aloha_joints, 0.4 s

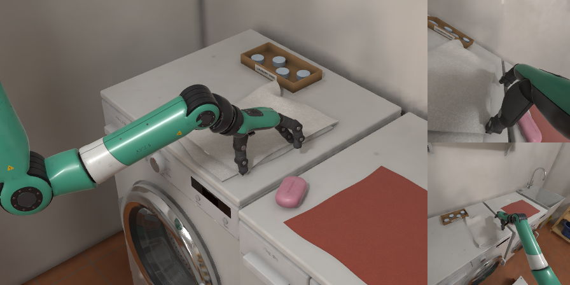R joints 20 2 107 8 -60 -10, 646 -150 37, 22 -4 -98, 96 -17 22, 116, tips 22 -7 153, 30 129 154, 6 130 154. Camera -152 -1028 962, 48 64 -60, 79 -62 -4
[0.343, 0.039, 1.875, 0.143, -1.055, -0.178, 0.97, 0.022, -0.007, 0.153, 0.030, 0.129, 0.154, 0.006, 0.130, 0.154]

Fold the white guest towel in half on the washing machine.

[0.354, 0.011, 1.899, 0.154, -1.050, -0.192, 0.99, 0.022, -0.007, 0.153, 0.030, 0.130, 0.153, 0.006, 0.130, 0.154]
